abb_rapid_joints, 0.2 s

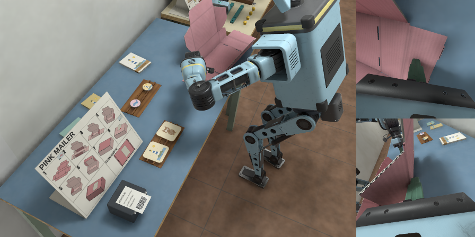R joints 110 41 -98 77 -25 60 -86, 558 -110 943, -14 88 -45, 99 12 -6, 0. L joints 91 65 -84 119 -96 66 -129, 413 243 815, 0 -32 -95, -1 95 -32, 0. Torso joints 408. Base. Camera -253 1346 2041, 38 -52 -77, -81 -59 0
T_ROB_R: MoveAbsJ [110.2,41.1,-98.2,77.3,-25.2,59.5,-85.7], vmax, fine, tool0;
T_ROB_R: g_MoveTo 0.0;
T_ROB_L: MoveAbsJ [91.1,64.8,-83.7,118.6,-95.6,65.5,-128.5], vmax, fine, tool0;
T_ROB_L: g_MoveTo 0.0;
Set_torso [407.8];
Set_base [0.0,0.0,0.0];

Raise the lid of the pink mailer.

T_ROB_R: MoveAbsJ [109.7,37.4,-99.2,67.4,-24.7,64.8,-88.7], vmax, fine, tool0;
T_ROB_L: MoveAbsJ [89.9,64.0,-84.6,117.3,-96.6,64.4,-128.7], vmax, fine, tool0;
Set_torso [409.6];
Set_base [-0.1,0.0,0.0];
